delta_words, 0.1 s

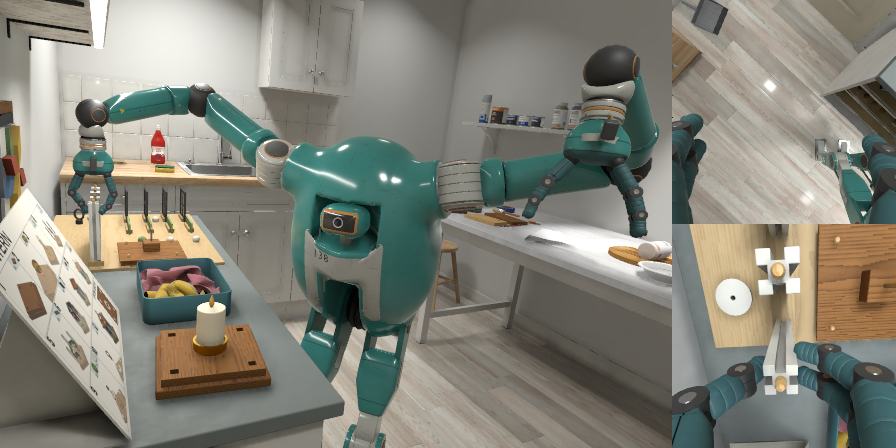R -591 290 1139, 0 100 0, 89 0 45, 19, tips 0 -20 145, 12 16 146, -12 16 146. L 387 113 672, -12 95 -27, -92 0 39, 126, tips 0 75 145, 12 -74 147, -12 -74 147. Base. Camera 451, 2 23 97, 100 -10 0

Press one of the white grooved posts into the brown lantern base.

R right 0 close 16t500524489i500483493m500483493 B500500500
